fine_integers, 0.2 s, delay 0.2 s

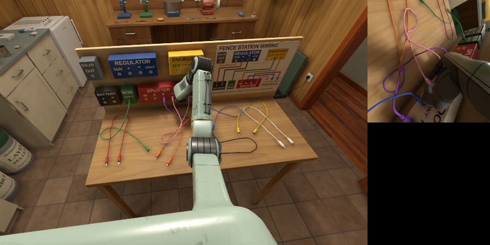R 148 759 107, 33 48 -81, -93 1 -37, 9, tips 22 36 129, 24 76 130, 8 52 88, -13 47 80. Base. Head 83 48. Camera 41 76 683, 8 67 -74, 99 -12 0
14824,75928,10679,-18612,17031,1077,853,2221,3638,12903,2352,7598,13036,808,5204,8826,-1325,4674,7960,0,0,0,14516,8385

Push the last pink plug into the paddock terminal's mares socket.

14581,76368,10129,-18171,16075,2088,812,2211,3652,12903,2351,7572,13029,808,5203,8954,-1307,4872,8675,0,0,0,14513,8385
